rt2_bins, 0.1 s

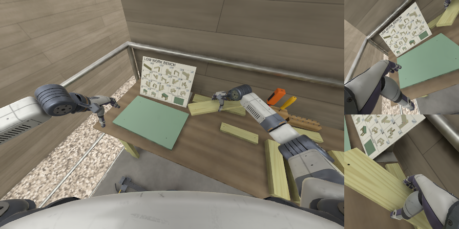R 664 -305 101, -1 0 -100, 97 24 -1, 82, tips 16 -1 125, 21 97 125, 4 97 125, -13 97 122, -28 93 108. L 461 292 252, 0 0 -100, -97 26 0, 96, tips 15 12 123, 21 -106 124, 4 -106 125, -13 -107 122, -28 -104 102. Base. Head 0 52. Camera 126 0 684, 62 0 -79, 0 -100 0

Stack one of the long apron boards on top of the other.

0 137 123 129 127 128 114 75 128 128 128 128 128 128 128 128 128 128 128 128 128 128 128 128 128 128 128 128 128 0 128 128 128 128 128 128 128 128 128 128 128 128 128 128 128 128 128 128 128 128
